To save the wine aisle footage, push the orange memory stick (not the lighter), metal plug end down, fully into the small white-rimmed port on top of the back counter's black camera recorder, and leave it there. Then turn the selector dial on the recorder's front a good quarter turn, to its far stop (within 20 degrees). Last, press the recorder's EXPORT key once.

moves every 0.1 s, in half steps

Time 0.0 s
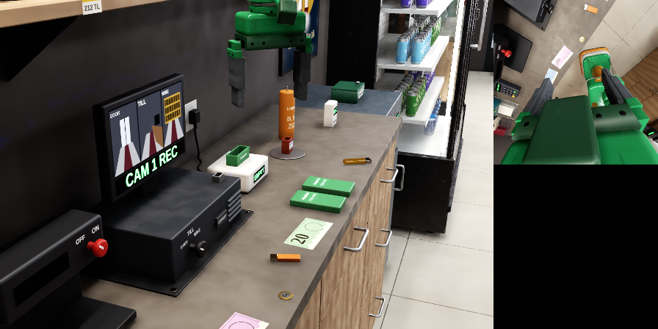C521 R508555464501600500592499538094e558488421

R500500500500500500460
R505506512500510504460
R512518529501524508463
R519534545499540514500
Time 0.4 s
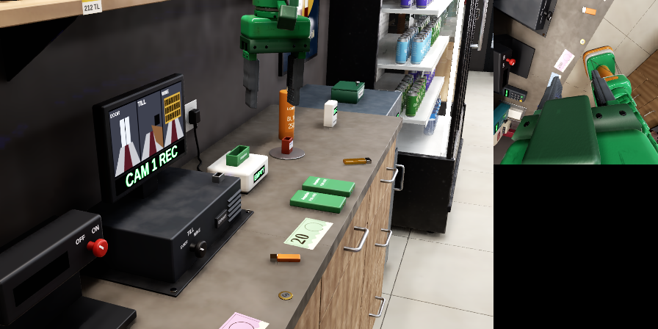C521 R510558469497600500596503526052e560489423

R524552556497554518500
R524562558495558520500
R522570557493560521500
R520572553491562521500
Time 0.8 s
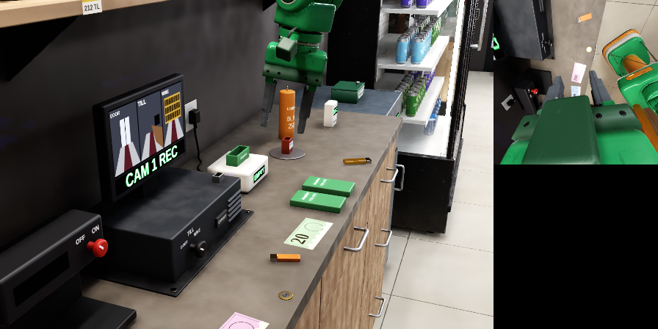C521 R514573481482598500597518482050e569493431

R518576549487562521500
R517576547488560523500
R517580543485558521500
R515580539481558521500
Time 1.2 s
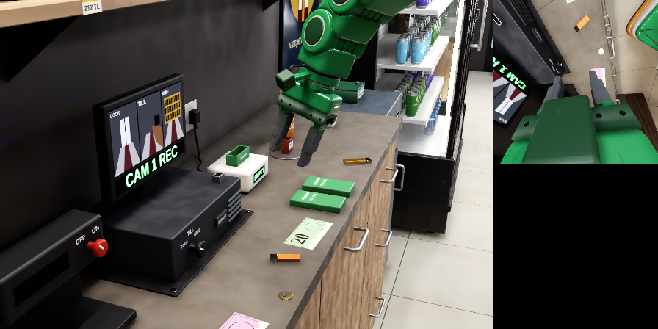C521 R517590491467594500576527440050e577500440

R513584535479558522500
R512584533479558522500
R512586531475556522500
R510586529473556522500
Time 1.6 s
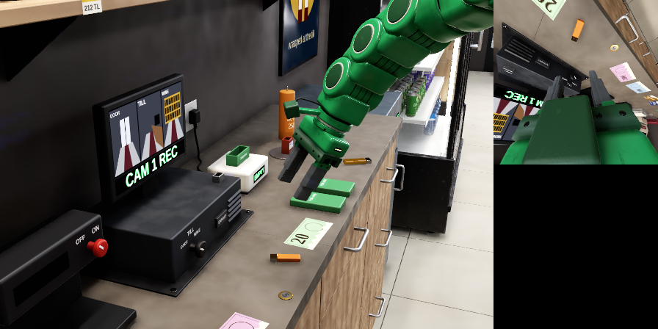C521 R520609498452588500539522410050e584510452

R508586524471554522500
R507584518471550522500
R505582516471546520500
R505574510477534514500
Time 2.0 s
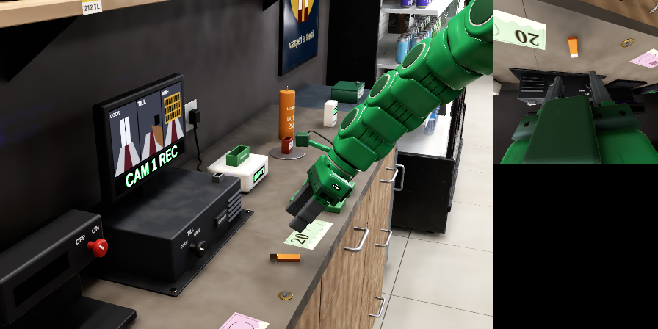C521 R520627502440580501502503400050e594525464

R504562506488518507500
R502538504496508502500
R500516502
hold
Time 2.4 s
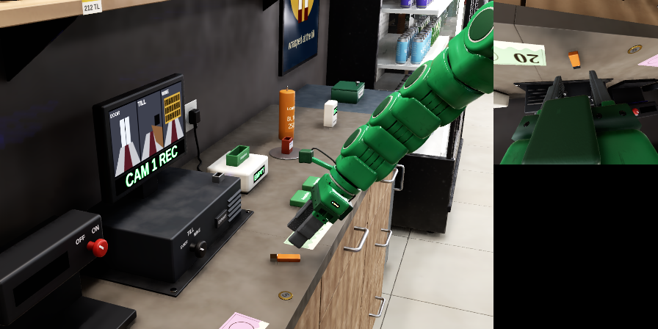C521 R521634502438579502497500400050e596532469

hold
R492526497
R484550495500500500494
R488550497
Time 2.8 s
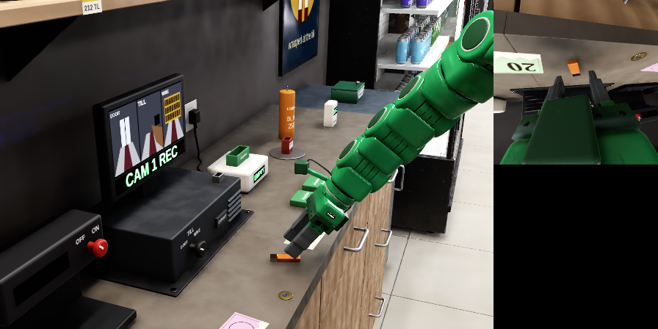C521 R518641502438579502497500400044e595536472

R498536498500500500488
R500522498
R500512500
hold
hold
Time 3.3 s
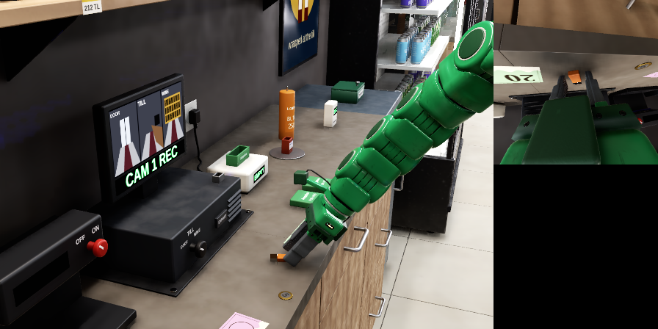C521 R518644502438578502497500400036e595541474

R500506500502500498464
hold
hold
hold
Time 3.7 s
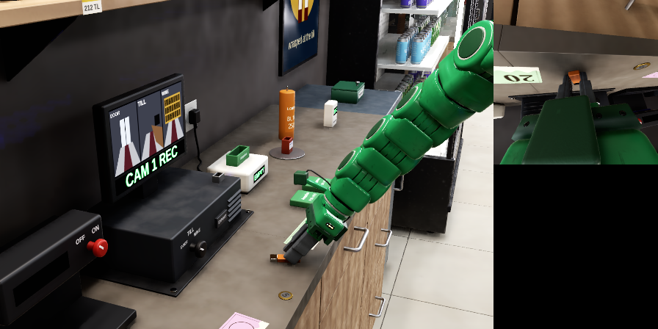C521 R519644501438579501497500400018e595540474

hold
hold
R498492504
R496476506504498500500
R494458506518480501500
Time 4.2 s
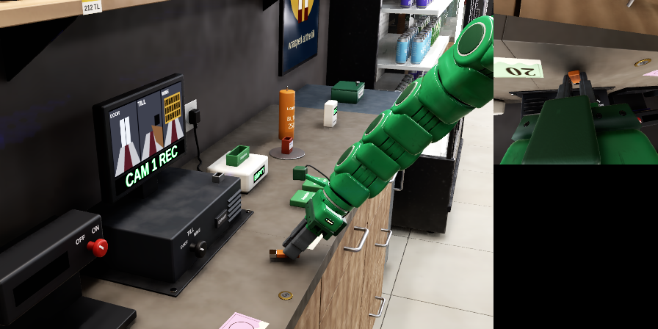C521 R518641502439579503500503400018e594538473

R491448513536462501500
R489446521546454503500
R488450527548452501500
R484450529550452500500
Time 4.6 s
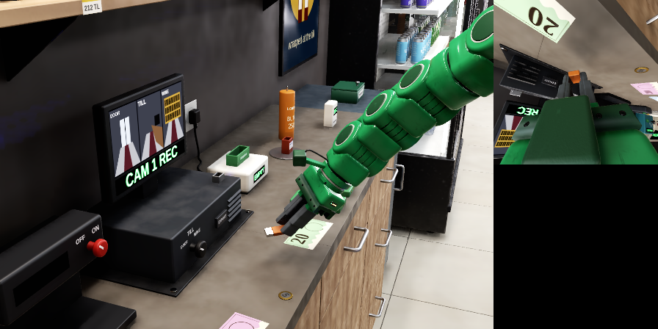C521 R515629507436577507534536413018e597534470

R482452531550452498500
R480454531550454498500
R478456534550454498500e512506501
R478458536552454496500
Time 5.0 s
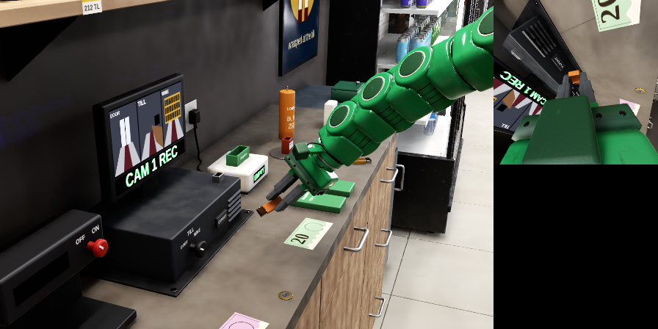C521 R511620514434574512560562450018e599533470

R477460538552456496500
R474464536550456494500
R475466538552456492500
R475466542554458492500
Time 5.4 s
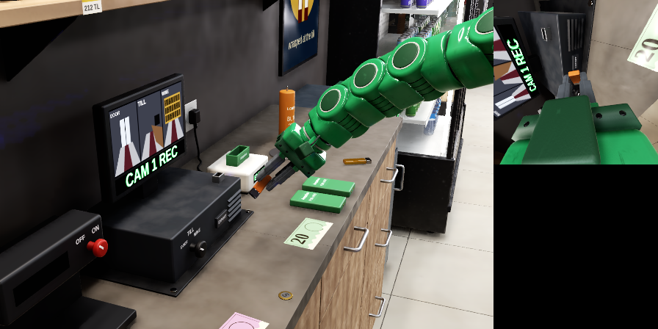C521 R505612522432571517572569500018e598535471

R471468540554458492500
R471470542554458492500
R469474542553458490500
R465476543555458488500
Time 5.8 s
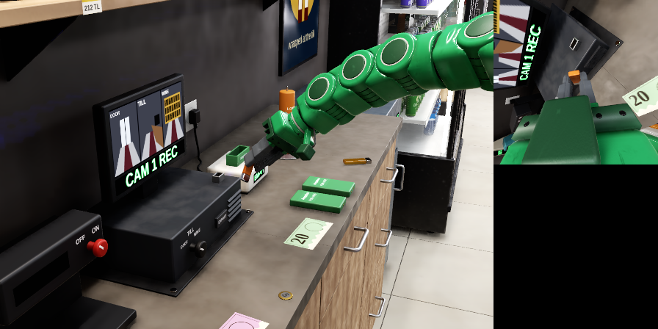C521 R499605532429567522568555549018e594538473

R463478543555460488500e461504509
R461482543555462488500e457500511
R463488541555462486500e457506511
R460496535553464486500e457512509
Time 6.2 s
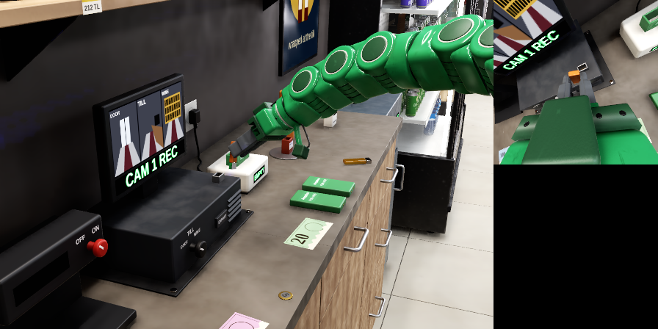C521 R490602540428564527550521584018e585539475

R460502533547468487500e455512511
R466508525533478492500e461512509
R473510514518488497500e470512506
R484506507508496499500
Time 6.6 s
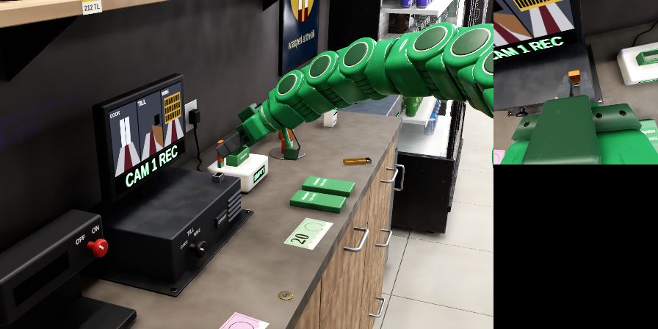C521 R484604545427562529538501593018e576543477

R494502502
hold
hold
R498510500
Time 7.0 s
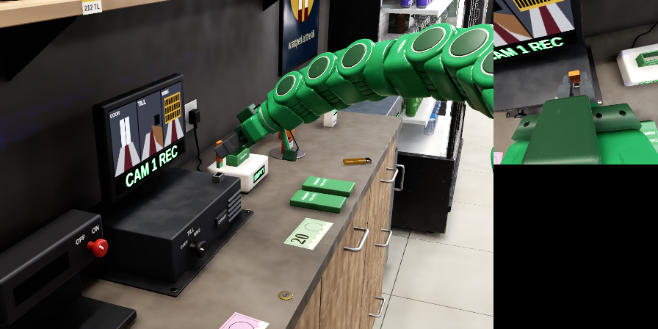C521 R483604545427561530538500593018e576543477

R496518500
R496516500500498500500
R498510500e494498506
R500508500
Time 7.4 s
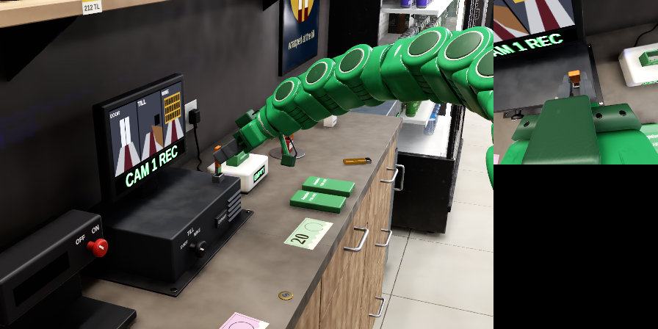C521 R483607546427561530537500593018e575544478

R500508500
R500508500
R500510500
hold
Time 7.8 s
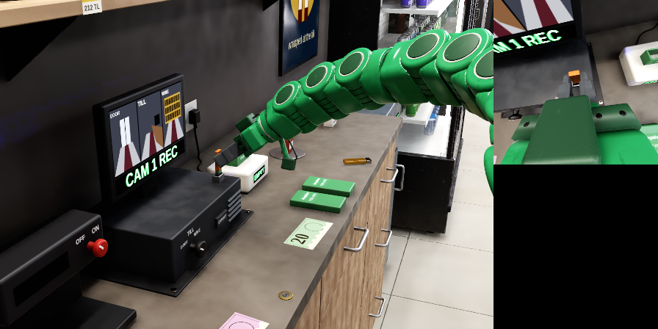C521 R483609546427561529537500593018e575545479

R500502498
hold
R500500500
hold
R500508500
R500514500
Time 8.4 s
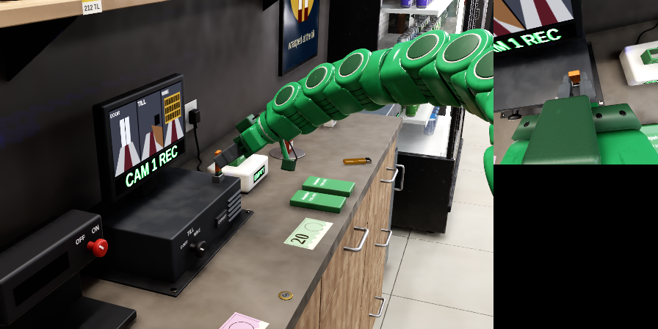C521 R483610546427561529537500593018e575546479

R500516498
R500512498
R500506500
hold
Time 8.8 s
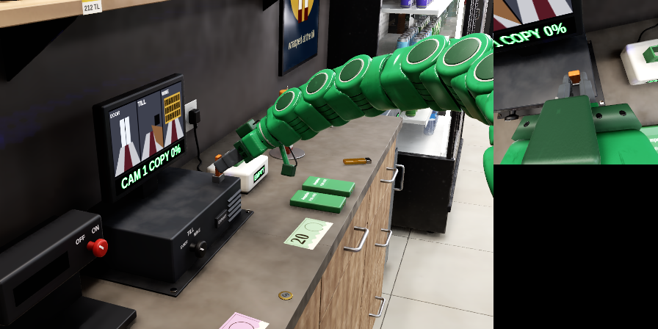C521 R483612545426561529537500593018e575548479

hold
R500506500500500498529
hold
hold
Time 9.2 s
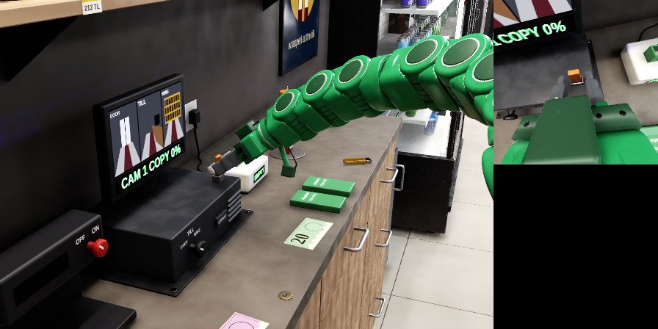C521 R483613546427561529537500593043e575548480

hold
hold
hold
R511496489495500492500
R530496472490500477500
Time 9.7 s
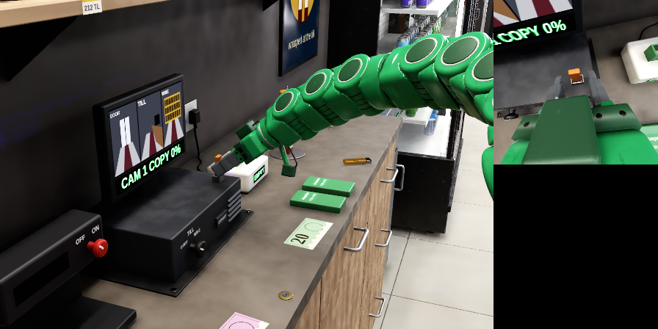C521 R483613544428563529537500593047e574546479

R541502451489502463500
R539510433497502452500e455416453
R533516421502502444500e431426437
R521518422510506445500e408438420
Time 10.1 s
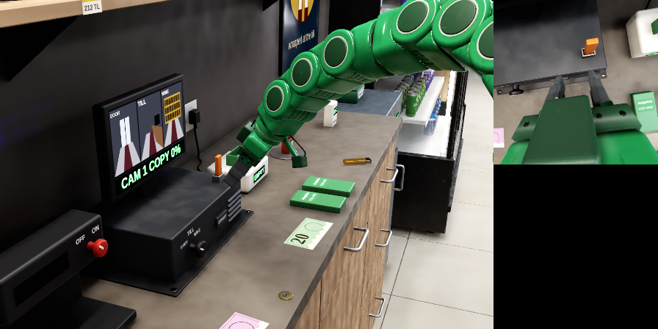C521 R492615531454584529537489592047e566529470

R508526417516508447500e387454406
R501524424523506456500e393472399
R493522428528504472500e408488396
R485522433531500484500e416500390
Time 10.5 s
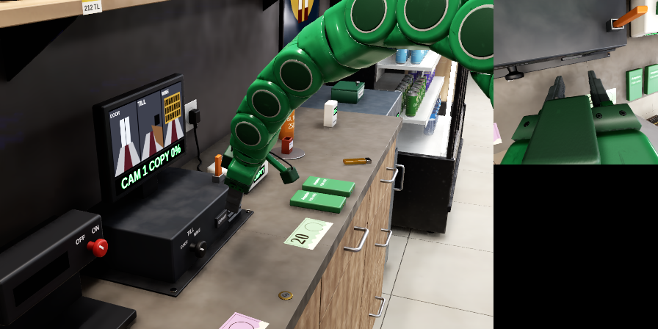C521 R493621515483587546535462585047e544522448

R482524439529498490500e418514390
R482524447526496492500e422526393
R480524451524496492500e426538391
R480526451524496494500e428552387
